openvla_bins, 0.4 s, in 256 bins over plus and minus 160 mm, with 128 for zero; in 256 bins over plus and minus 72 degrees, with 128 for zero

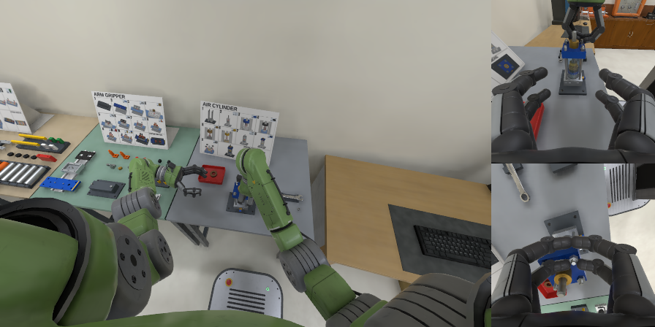R 17 140 751, 0 58 81, -39 75 -54, 0, tips 18 -8 130, 18 5 130, -18 12 130, -18 -12 130. L -193 84 777, 96 26 13, -14 80 -58, 72, tips 18 44 147, 18 -44 147, -18 -43 147, -18 44 146. Base. Camera 839, 0 -59 -81

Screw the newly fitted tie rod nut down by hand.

123 133 124 128 159 170 0 128 128 128 128 128 128 128 128 128 128 128 128 128 128 128 128 128 128 145 128 128 128 128 128 128 128 128 128 128 128 128 128 128 128
